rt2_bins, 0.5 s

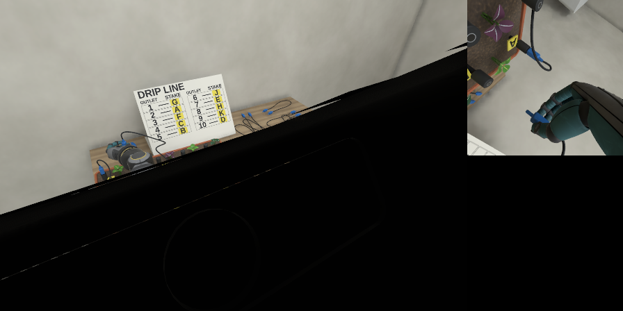R 742 240 1051, 92 -31 -23, 32 95 0, 7, tips 13 30 104, 17 50 105, 3 49 105. Base. Camera -13 176 1544, 71 -32 -63, -40 -91 0

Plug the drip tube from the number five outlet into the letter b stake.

0 129 127 97 127 125 120 255 128 128 128 128 128 128 128 128 128 128 128 128
